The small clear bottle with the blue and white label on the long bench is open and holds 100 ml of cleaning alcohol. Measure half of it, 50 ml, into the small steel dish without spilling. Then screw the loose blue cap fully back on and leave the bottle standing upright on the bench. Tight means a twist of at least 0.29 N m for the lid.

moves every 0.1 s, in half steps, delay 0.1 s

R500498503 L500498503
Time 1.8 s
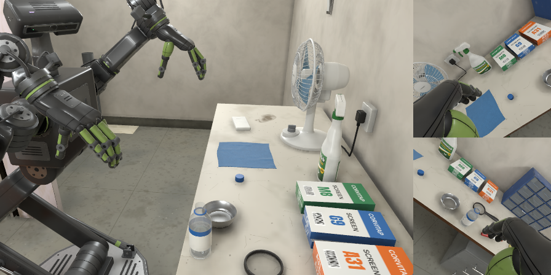C525 R442572387500600500599500489096t515488623i521606624m504606625r487607622l472604602e370567349 L482551471500600500401500510096t515512623i521394624m504394625r487393622l472396602e451523549

hold
Li501500500r500511501l500502501
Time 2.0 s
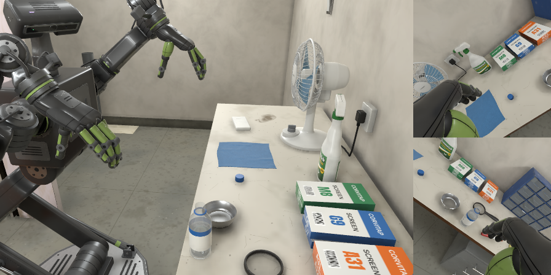C525 R442572387500600500599500489096t515488623i521606624m504606625r487607622l472604602e369566349 L482551472500600500401500510096t515512623i521394624m504394625r487393622l472396602e451523549

Li502500500m501500500r500542494l502524507
Li502500500m502500500r502563467l506554496
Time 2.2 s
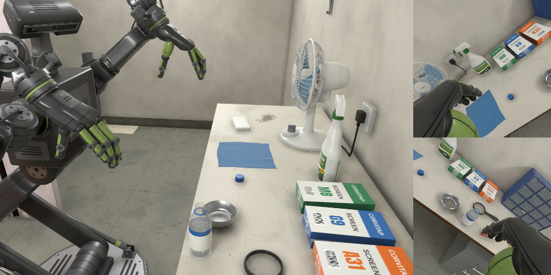C525 R442572387500600500599500489096t515488623i521606624m504606625r487607622l472604602e369566349 L482551472500600500401500510096t515512623i522395624m504394625r487410622l472402605e451523549

Lr503551448l507561468
Ll505539455
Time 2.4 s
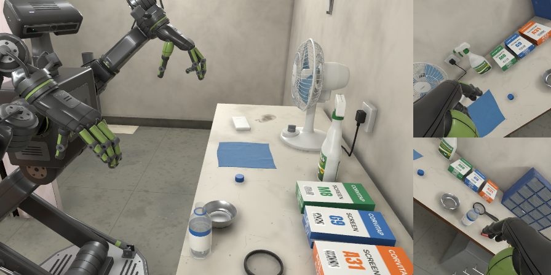C525 R442572387500600500599500489096t515488623i521606624m504606625r487607622l472604602e369566349 L482551472500600500401500510096t515512623i523395624m506394625r489457591l477450598e451523549

Ll501512464
Ll500500486
